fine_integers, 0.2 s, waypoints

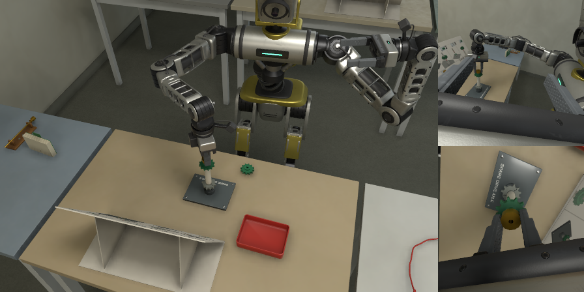R 534 -143 184, 0 0 -100, 87 48 0, 27. L 300 237 471, 17 -98 -7, -98 -16 -7, 110. Base. Camera 1282 129 1070, -66 -20 -72, -24 97 -5
53384,-14276,18403,15940,27054,-25,2727,30046,23673,47069,13572,-12327,13466,11000,0,0,0

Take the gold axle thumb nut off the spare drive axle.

53373,-14253,18563,9342,30012,18,2227,30014,23706,47063,13567,-12326,13476,11000,2,3,1
